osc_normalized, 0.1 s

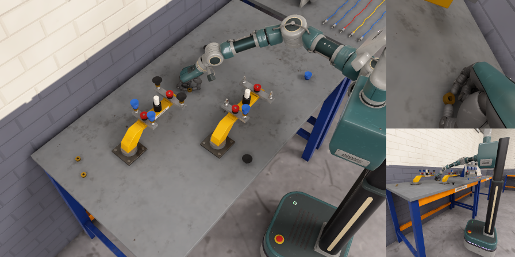R 726 -75 855, 0 0 -100, 85 53 0, 9, tips 17 29 106, 18 62 107, 7 44 73, -10 40 65, -22 40 59. Base. Camera 151 895 2155, 29 -50 -82, -88 -48 -2

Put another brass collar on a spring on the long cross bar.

[0.000, 0.000, 0.000, 0.000, 0.000, 0.000, 0.70, -0.006, -0.011, 0.001, -0.006, 0.011, -0.001, 0.000, 0.000, 0.000, 0.000, 0.000, 0.000, 0.000, 0.000, 0.000, 0.000, 0.000, 0.000]
